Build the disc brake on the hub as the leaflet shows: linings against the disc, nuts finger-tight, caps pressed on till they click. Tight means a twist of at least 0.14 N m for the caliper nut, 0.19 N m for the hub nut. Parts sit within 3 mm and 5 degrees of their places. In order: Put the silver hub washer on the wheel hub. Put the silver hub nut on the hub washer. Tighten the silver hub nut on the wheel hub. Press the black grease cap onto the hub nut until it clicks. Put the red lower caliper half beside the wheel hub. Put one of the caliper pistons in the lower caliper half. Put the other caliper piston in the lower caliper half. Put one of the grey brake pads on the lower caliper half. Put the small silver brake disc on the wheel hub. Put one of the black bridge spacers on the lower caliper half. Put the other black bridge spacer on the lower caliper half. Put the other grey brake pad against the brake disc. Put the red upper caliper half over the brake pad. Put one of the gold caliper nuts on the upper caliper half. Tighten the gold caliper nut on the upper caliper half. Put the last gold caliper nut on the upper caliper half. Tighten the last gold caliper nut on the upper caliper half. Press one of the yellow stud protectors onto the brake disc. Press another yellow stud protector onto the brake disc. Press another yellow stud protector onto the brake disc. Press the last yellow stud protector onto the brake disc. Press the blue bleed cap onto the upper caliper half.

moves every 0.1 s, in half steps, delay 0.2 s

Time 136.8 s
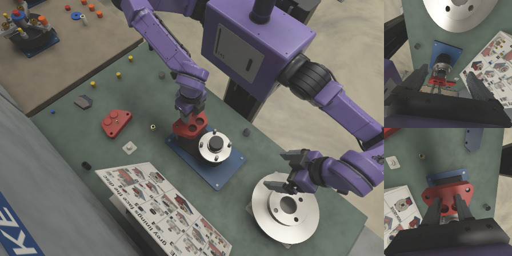C564 R504683350499600500569501572038e455617417 L564661296460587528442500419094e650656315

R502554500
R502552500
R502546500e497528487
R504542499
R502534500
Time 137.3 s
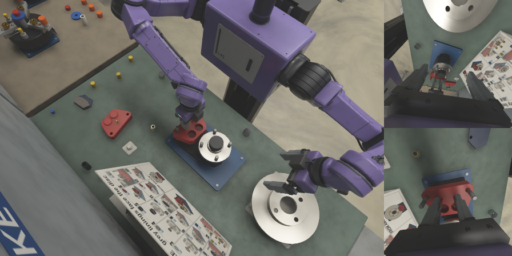C564 R504695350499600500569501572038e454623414 L564661296460587528442500419094e650656315

R502526500
R502518500
R502514500
R502510500
R502510500
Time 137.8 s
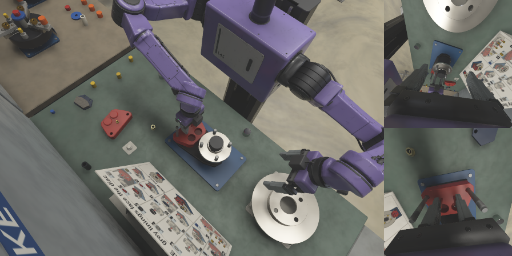C564 R504702350499600499569501572038e454626413 L564661296460587528442500419094e650656315

R502510500
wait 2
R502506500
R502502500
R500498500
R500500500502500500515
R500500500502500500512
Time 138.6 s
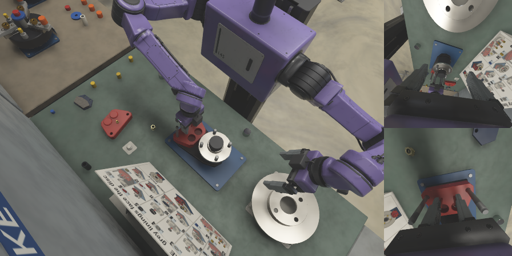C564 R504702350499600499569501572038e454626413 L564661296460587528442500419094e650656315

hold
R500500502
hold
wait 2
R500498500
R500492500e498496500 L500492500e500492500
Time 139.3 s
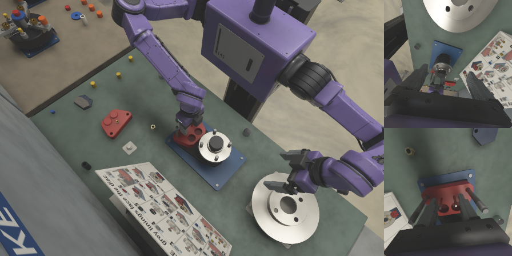C564 R504702350499600500569501572050e454626413 L564661296460587528442500419094e650656315

R500480500e498484500 L500480500e500480500
R500464500e500468500 L500464500e500464500
R500450502e500454500 L500450500e498452498
R500436502e502442502 L500436502e497442495
R500438500e502440502 L500436502e497442497
R500442500e502444500 L500442502e498444498
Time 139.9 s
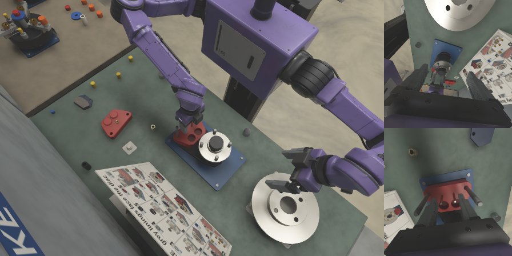C564 R504695350499600500569501572050e454619413 L564654296460587528442500419094e649649315

R500450500e500450498 L500450500e500450500
R500446500e500448500 L500448500e500446500
R500448500e500448500 L500450500e500448500
R500448500e500448500 L500450500e500448500
R500448500e500448500 L500448500e500448500
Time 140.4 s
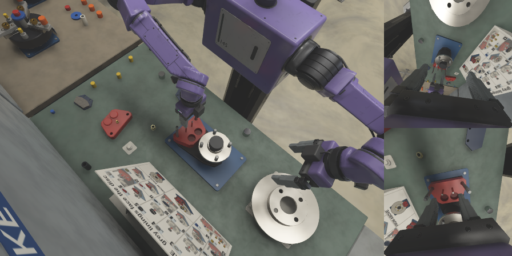C564 R504683350499600500569501572050e454608413 L564642296460587528442500419094e649637315

R500450500e500450498 L500450500e500448500
R500450500e500450500 L500448500e500448500
R500452500e500452500 L500452500e500452500
R500454502e500452500 L500454500e500454500
R500462502e498458498 L500462500e502458502
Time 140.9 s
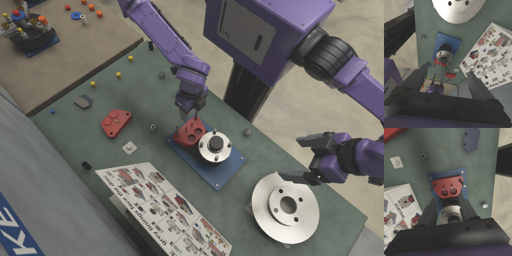C564 R504673350499600500569501572050e454597413 L564632296460587528442500419094e649627315

R500476500e498470498 L500474502e502470502
Re498486498 L500488502
hold
hold
hold
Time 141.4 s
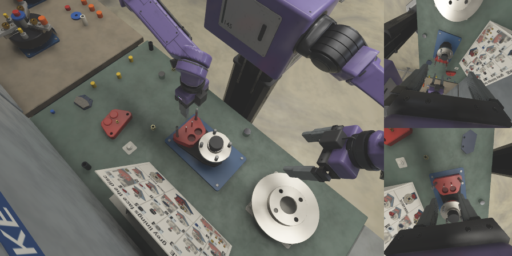C564 R504667350499600500569501572050e454591413 L564626296460587528442500419094e650621315

R500498502
hold
B498500500
B488500500
B474500500
B466500501
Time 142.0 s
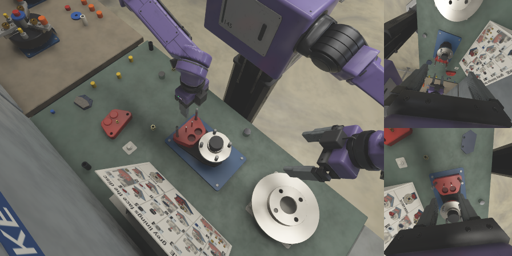C564 R504667351499600500569501572050e455591415 L564626296460587528442500419094e651621316

B470500502
B483500502
hold
hold
hold
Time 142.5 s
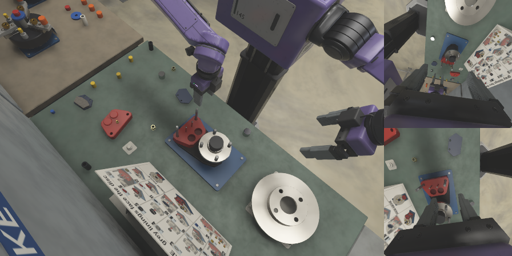C564 R516666362498600499569502572050e464591422 L576625308459587527442498418094e660621325

hold
hold
hold
hold
hold
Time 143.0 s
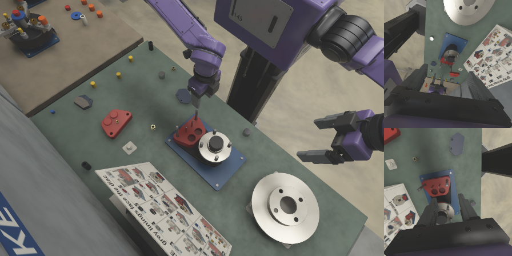C564 R514666360499600499569501572050e463591422 L574625306460587528442499419094e659621325

hold
hold
hold
hold
R495502505 L497508503498500498500
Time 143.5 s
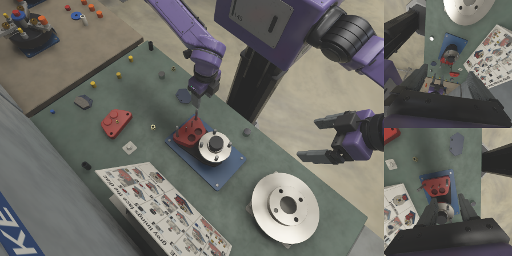C564 R513667360499600500569501572050e463591422 L574626305460587528442500419094e659621325

R489506512 L492520506497502495492
R479510528 L488538518494504492500
R471514545500500500503 L481554528490506490492
R461518563e464508557 L477574538487508485500
R452522575e458512575 L471588545486508482492
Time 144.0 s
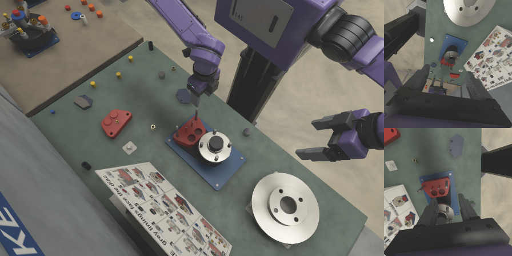C564 R512668362499600500569501572050e461591426 L573630307463589527441500419078e660622325

R441528585500500500495e455518588 L467596546484508480500
R436532590502500500494e457520599 L464600547482510479491
R433530593e463522606 L466598548482510479500
R433530593502500502500e468524612 L466594550482510479493
R433532593e475528615 L470592549482510479500
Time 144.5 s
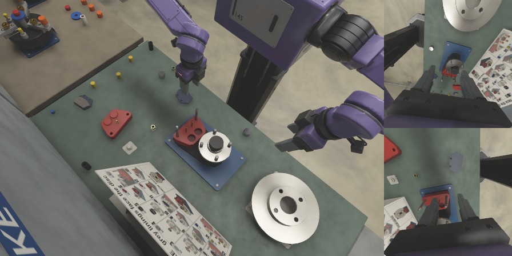C564 R501673379499600499569501572047e452595445 L566649316477596518436499423061e658619323

R436536592e483530617 L470592549484508482496
R440540591e492534617 L474594549485506484500
R445544588e500538615 L476594552489506487500
R447548588e510542615 L479594555490504490500
R447550588 L481594555494502492497
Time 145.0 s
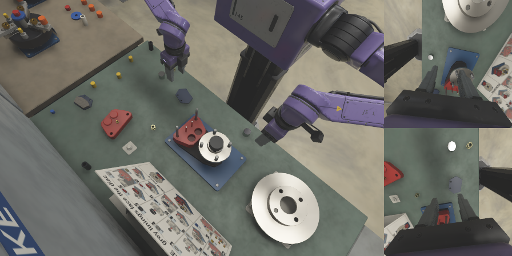C564 R487680398499600499569502572047e449602469 L560669326492599508432500427050e646603314

R447550588 L484594554493500494500
R449550587 L486592552495500497500
R457556578 L492590554497500497500
R464562566 L500586553
R474568549 L511582550e431528480
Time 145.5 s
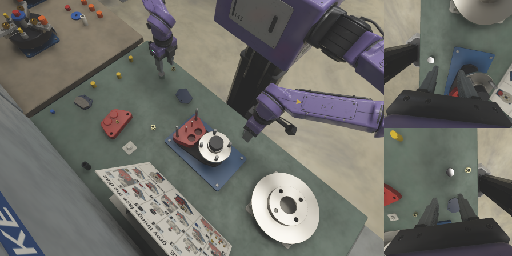C564 R476691416499600499569502572047e455610493 L557689337498600502430500428047e625597306

R482570533e511518517 L520576546500500500500e448538484
R492566519 L525570543e461542489
R496556509e492514488 L530562540e471542491
R500540502 L529550535e481538496
R500526500 L524540528
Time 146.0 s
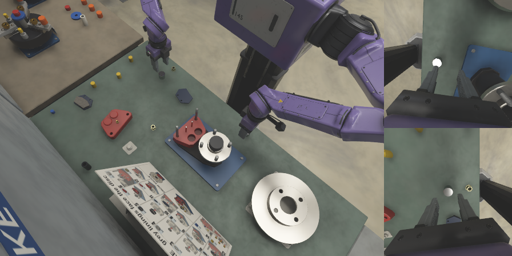C564 R472705425499600500569501572047e457615498 L560705347499600502430500428047e613604303

R500516500 L518530521
L513518513
L506508508
hold
hold
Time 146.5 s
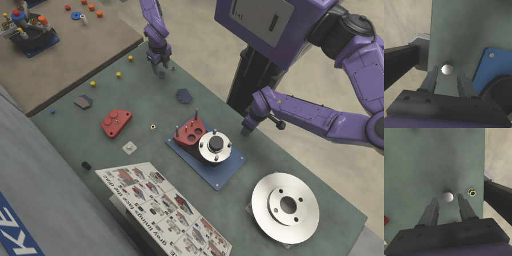C564 R472710425498600500569501572047e456615496 L564712352499600502430500428047e611608302

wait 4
R500500498
hold
hold
hold
R500502500 L500504500
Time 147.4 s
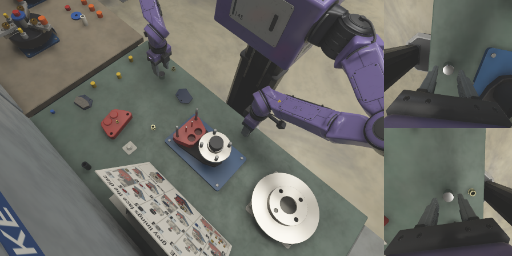C564 R472710425498600500569501572047e456615495 L564712353499600502430500428047e610608302

R502504500500498500503 L500508500500500500503
R502510500 L500514500
R502516500500500500495 L500520500500500500494
R500524500 L500524500
R500528498 L500524498
R500526498 L500520498
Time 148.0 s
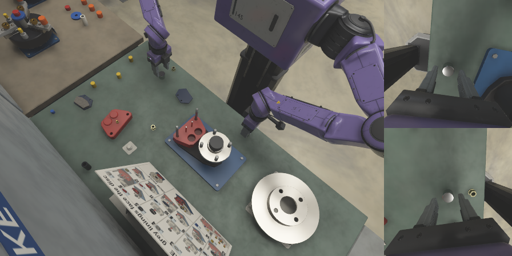C564 R472712425498600500569501573045e455615494 L564715353499600502430500428044e609610302

R502524500 L500514498
R502518500
hold
R500506500
R500502500
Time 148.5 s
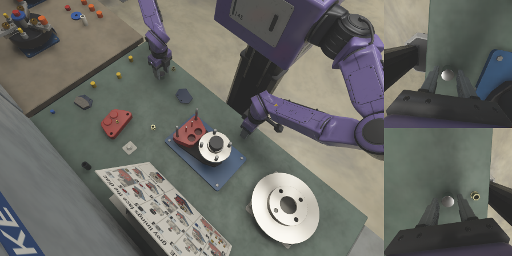C564 R472717424498600500569501572045e454616491 L564718352499600502430500428044e608612302

hold
hold
R500500500500500500460 L500500500500500500460
R500500500500500500460 L500500500500500500460
R500500500500500500470 L500500500500500500460
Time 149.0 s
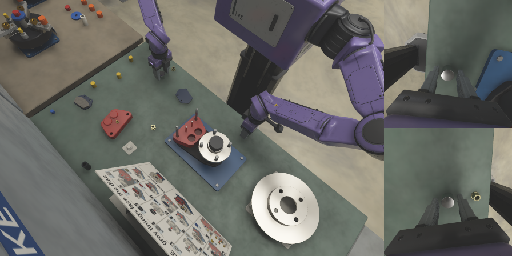C564 R472717424498600500569501572030e454616491 L564718352499600502430500428044e608612302

hold
L500500500500500500460
L500500500500500500490
L500500500500500500490
L500500500500500500490
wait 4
R500494500 L500496500
R498488498 L500492500
R499474496 L500484500
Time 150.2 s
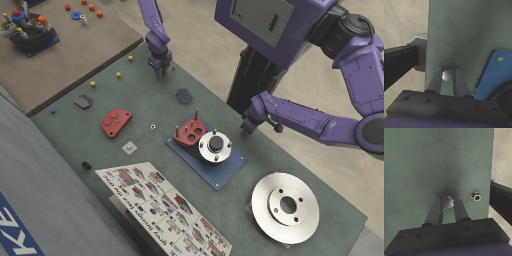C564 R472717424498600500569501572028e454616491 L564718352499600502430500428028e608612302

R500460490 L498478500
R506446475 L495470495
R510438457 L490462491e518480502
R516434438 L485460484e520476503
R519432424 L482460479
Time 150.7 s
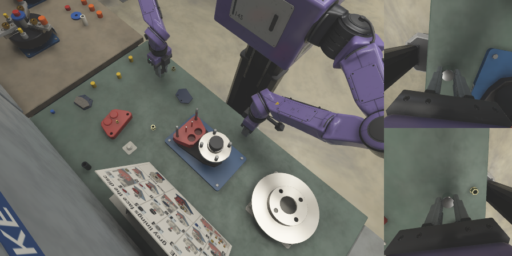C564 R473709421498600500569502572028e454614491 L563713352499600502430500428028e610608302

R524432413500498500500 L479460477
R527434410 L479460477
R527434408 L478462479
R528434406 L482466481
R532436407 L485476484
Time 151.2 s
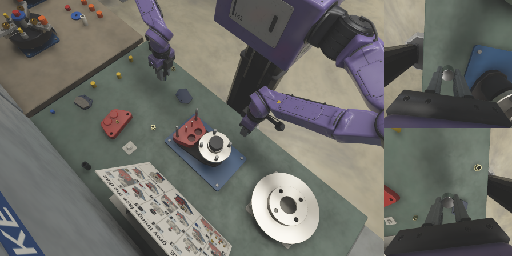C564 R477695404498600500569501573028e449608474 L559705347499600502430500428028e613603303

R535440403e502466402 L490484490
R539450402e508472401
R541458401e515478399 L498496498
R544468399e520482396
R545474395e526488395
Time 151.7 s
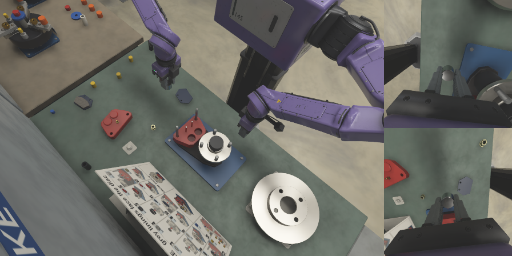C564 R484683383498600500569501573028e450600453 L557702345499600502430500428028e614600303

R547478394e534492395
R549480392e540496396
R553482395e545498402 L500498500
R554486398e550502407
R557498404e553510412
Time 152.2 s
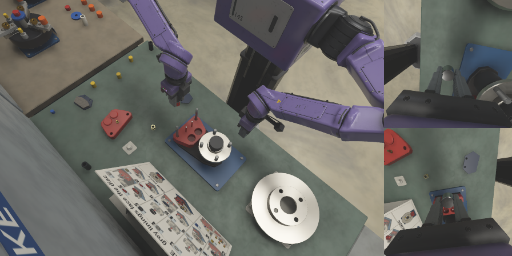C564 R494678361498600501568501573028e457598430 L557701345499600502430500428028e613600303

R555508412e556518418
R552526428e551526430
R544544444
R528562466
R514574483
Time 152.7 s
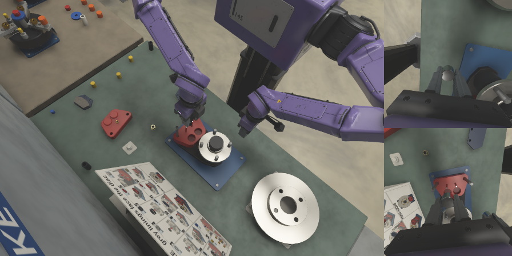C564 R505681344498600501569501573028e468602413 L557701345499600502430500428028e614600303

R503576495e509546486
R500572500e506546491
R498560502
R500548502
R500530500
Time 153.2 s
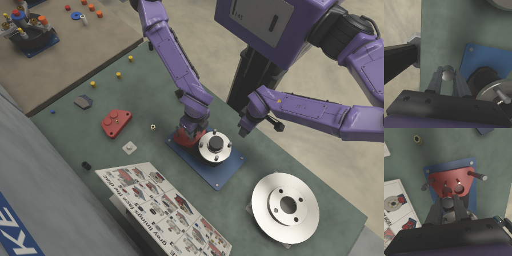C564 R507695341498600500569501573028e471611409 L557701345499600502430500428028e614600303

R500520500
hold
hold
hold
hold
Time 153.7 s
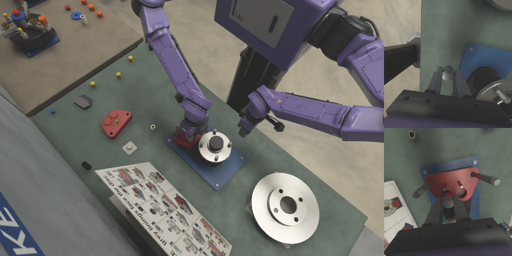C564 R507700341498600500569501573028e471613409 L557701345499600502430500428028e614600303

R498500500
R498502500
R498504500
R498508500
R496510499
R496514499
R496514499
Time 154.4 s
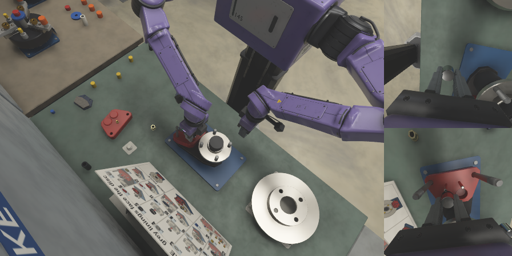C564 R507701341498600500568501573028e472614409 L557701345499600502430500428028e614600303

R498516500
R500516500
R500514500
R500510500
R500506500
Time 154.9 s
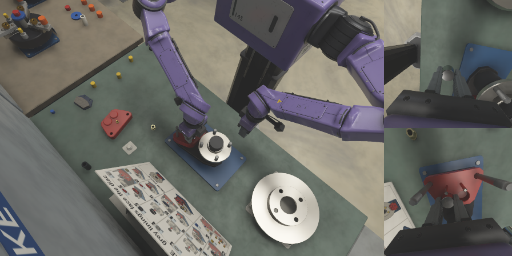C564 R506704341498600500569501573028e472616408 L557701345499600502430500428028e614600303

R500504500
hold
hold
hold
R500500500500500500514
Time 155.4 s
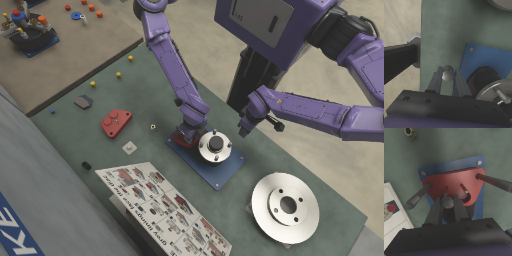C564 R506705341498600500569501573028e472616408 L557701345499600502430500428028e614600303

R500500500500500500509
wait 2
R500498502
R500492500
R500482500e495496505
R500462500
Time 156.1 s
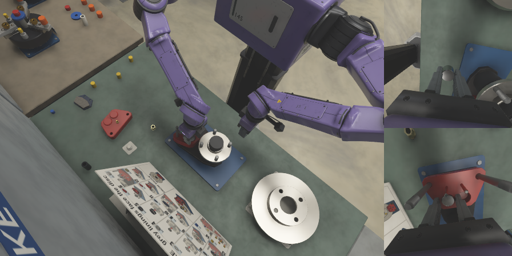C564 R506705341498600500569501573037e472616408 L557701345499600502430500428028e614600303

R500444502
R500426502
R497418503e487454513
R492414506500502500500e483454519
R483416512500506500506
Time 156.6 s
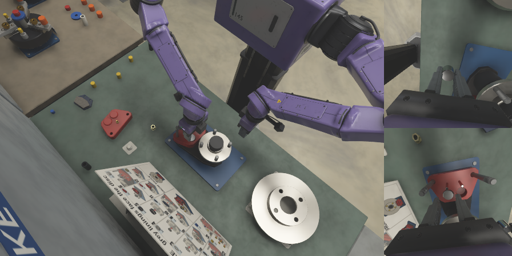C564 R506693341498600499569502573037e470609410 L557701345499600502430500428028e614600303

R466424525500512500500
R450432538500518498505
R433444548502526498500e457460562
R422454554502530498505e455466570
R413470556502534500500e459476573
